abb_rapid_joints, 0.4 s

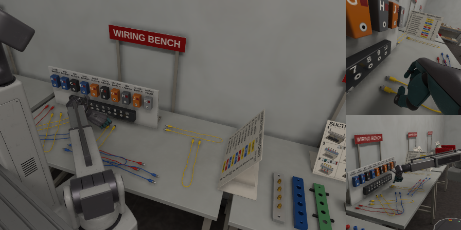R joints -59 82 218 -43 -92 142, 532 524 61, 41 14 -90, 32 -95 0, 10, tips 17 27 104, 18 68 105, 6 37 87, -9 31 79, -18 32 70. Torso joints 680. Base. Camera -271 -493 1047, 68 45 -58, 59 -81 6
MoveAbsJ [-59.3,82.3,217.9,-42.7,-91.7,141.9], vmax, fine, tool0;
g_MoveTo 10.3;
Set_thumb [17.2,27.0,103.6];
Set_index [17.7,67.9,104.8];
Set_middle [6.3,36.7,87.1];
Set_ring [-9.0,31.1,78.5];
Set_little [-18.2,31.8,70.5];
Set_torso [680.0];
Set_base [0.0,0.0,0.0];

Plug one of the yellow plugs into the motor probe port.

MoveAbsJ [-60.1,82.1,222.9,-43.2,-91.7,142.3], vmax, fine, tool0;
g_MoveTo 10.1;
Set_thumb [17.1,26.8,103.6];
Set_index [16.8,68.4,105.5];
Set_middle [6.3,36.8,87.3];
Set_ring [-9.1,30.8,77.8];
Set_little [-17.5,32.0,70.9];
